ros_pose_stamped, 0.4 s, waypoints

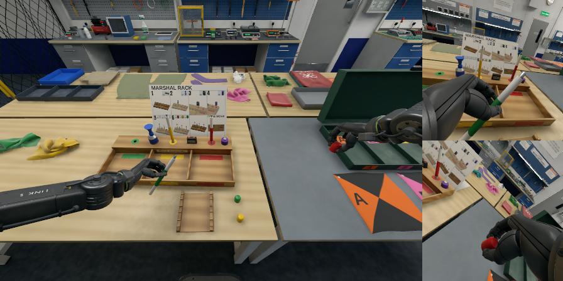R 467 -399 277, 0 0 -100, 100 4 0, 18, tips 13 24 104, 20 54 105, 5 54 105, -9 36 47, -19 35 43. L 448 170 167, 17 -77 -62, -98 -20 -1, 9, tips 13 -29 105, 18 -51 105, 3 -50 105, -11 -48 103, -23 -47 92. Base. Head 0 45. Camera 134 0 640, 71 0 -71, 0 -100 0
right_pose: {position: {x: 0.4670, y: -0.3985, z: 0.2769}, orientation: {x: -0.694, y: -0.720, z: 0.002, w: 0.001}}
right_gripper: {position: 0.0176}
right_thumb: {thumb_x: 0.0128, thumb_y: 0.0237, thumb_z: 0.1043}
right_index: {index_x: 0.0197, index_y: 0.0537, index_z: 0.1049}
right_middle: {middle_x: 0.0052, middle_y: 0.0543, middle_z: 0.1048}
right_ring: {ring_x: -0.0088, ring_y: 0.0364, ring_z: 0.0466}
right_little: {little_x: -0.0187, little_y: 0.0353, little_z: 0.0427}
left_pose: {position: {x: 0.4484, y: 0.1697, z: 0.1668}, orientation: {x: 0.696, y: -0.571, z: 0.342, w: 0.270}}
left_gripper: {position: 0.0091}
left_thumb: {thumb_x: 0.0134, thumb_y: -0.0286, thumb_z: 0.1046}
left_index: {index_x: 0.0178, index_y: -0.0508, index_z: 0.1050}
left_middle: {middle_x: 0.0031, middle_y: -0.0497, middle_z: 0.1050}
left_ring: {ring_x: -0.0107, ring_y: -0.0477, ring_z: 0.1028}
left_little: {little_x: -0.0233, little_y: -0.0468, little_z: 0.0921}
base: {forward: 0.0000, left: 0.0000, turn_left: 0.000}
head: {pan: -0.001, tilt: 0.786}

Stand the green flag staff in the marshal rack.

right_pose: {position: {x: 0.4670, y: -0.3983, z: 0.2770}, orientation: {x: -0.694, y: -0.720, z: 0.002, w: 0.001}}
right_gripper: {position: 0.0026}
right_thumb: {thumb_x: 0.0135, thumb_y: 0.0397, thumb_z: 0.0993}
right_index: {index_x: 0.0189, index_y: 0.0477, index_z: 0.1027}
right_middle: {middle_x: 0.0049, middle_y: 0.0444, middle_z: 0.1008}
right_ring: {ring_x: -0.0089, ring_y: 0.0366, ring_z: 0.0463}
right_little: {little_x: -0.0183, little_y: 0.0353, little_z: 0.0428}
left_pose: {position: {x: 0.4838, y: 0.2199, z: 0.1869}, orientation: {x: 0.695, y: -0.506, z: 0.419, w: 0.293}}
left_gripper: {position: 0.0000}
left_thumb: {thumb_x: 0.0127, thumb_y: -0.0406, thumb_z: 0.1006}
left_index: {index_x: 0.0168, index_y: -0.0448, index_z: 0.1032}
left_middle: {middle_x: 0.0033, middle_y: -0.0465, middle_z: 0.1036}
left_ring: {ring_x: -0.0104, ring_y: -0.0454, ring_z: 0.1019}
left_little: {little_x: -0.0232, little_y: -0.0475, little_z: 0.0921}
